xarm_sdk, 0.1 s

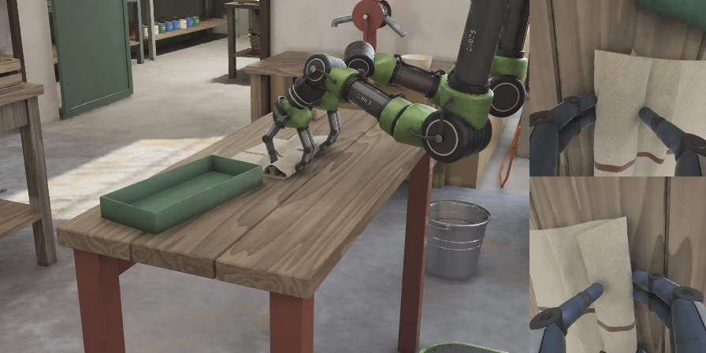R 522 -72 35, 17 0 -99, -99 0 -17, 35, tips 0 -26 146, 12 26 147, -12 26 147. L 532 78 23, 9 0 -100, 100 0 9, 51, tips 0 35 145, 12 -33 147, -12 -34 147. Base. Camera -87 1468 511, 41 -85 -33, -90 -44 -1
right.set_servo_cartesian([522.4, -71.8, 35.2, -170.3, -0.1, -90.0])
right.set_gripper_position(236)
right.move_thumb(0.0, -26.5, 145.8)
right.move_index(11.5, 25.6, 146.9)
right.move_middle(-11.5, 25.6, 146.9)
left.set_servo_cartesian([531.8, 78.4, 22.5, 175.0, -0.2, 90.0])
left.set_gripper_position(344)
left.move_thumb(0.0, 34.7, 145.1)
left.move_index(11.5, -33.3, 146.7)
left.move_middle(-11.5, -33.6, 146.6)
base.move(0.0, 0.0, 0.0)

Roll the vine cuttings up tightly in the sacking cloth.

right.set_servo_cartesian([527.5, -71.5, 30.0, -171.1, -0.2, -90.0])
right.set_gripper_position(317)
right.move_thumb(0.0, -32.7, 145.8)
right.move_index(11.5, 31.0, 146.9)
right.move_middle(-11.5, 30.9, 146.9)
left.set_servo_cartesian([532.0, 78.3, 22.2, 175.0, -0.3, 90.0])
left.set_gripper_position(343)
left.move_thumb(0.0, 34.7, 146.1)
left.move_middle(-11.5, -33.3, 146.6)
base.move(0.0, 0.1, 0.0)
